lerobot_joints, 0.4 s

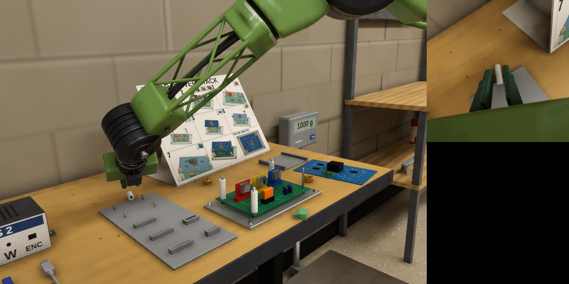R joints -18 68 60 118 -48 106, 1181 193 843, 50 -53 -69, -71 -70 1, 21. Torso joints 662. Base. Camera 649 840 1157, 41 -88 -26, -91 -41 -5
{"j1.pos": -17.8, "j2.pos": 68.2, "j3.pos": 59.6, "j4.pos": 117.8, "j5.pos": -47.8, "j6.pos": 105.5, "grip.pos": 20, "t1.pos": 662.1, "forward.pos": 0.0, "left.pos": 0.0, "turn_left.pos": 0.0}

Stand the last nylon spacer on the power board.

{"j1.pos": -17.9, "j2.pos": 69.4, "j3.pos": 58.2, "j4.pos": 116.6, "j5.pos": -48.6, "j6.pos": 107.1, "grip.pos": 20, "t1.pos": 662.1, "forward.pos": 0.0, "left.pos": -0.1, "turn_left.pos": 0.0}
